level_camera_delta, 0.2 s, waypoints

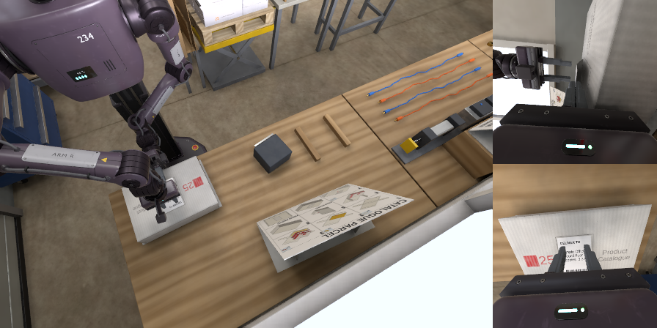R -268 791 203, 0 100 1, -89 1 -45, 35. L -308 814 285, 45 0 -89, 0 100 0, 0. Base. Camera 908, 0 91 41, 100 -1 0

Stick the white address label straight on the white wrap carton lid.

R500501500500500500500 L500500500500500500499 B500500500
